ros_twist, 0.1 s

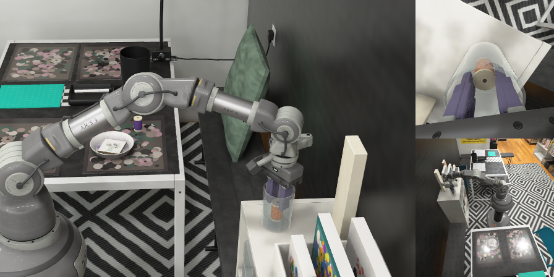R 664 -57 252, -1 0 -100, -57 82 1, 31. Camera 347 -1318 1257, 9 84 -54, 100 -9 3

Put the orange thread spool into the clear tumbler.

twist: {linear: {x: -0.006, y: 0.001, z: 0.007}, angular: {x: 0.00, y: 0.03, z: 0.00}}
gripper: {position: 0.034}
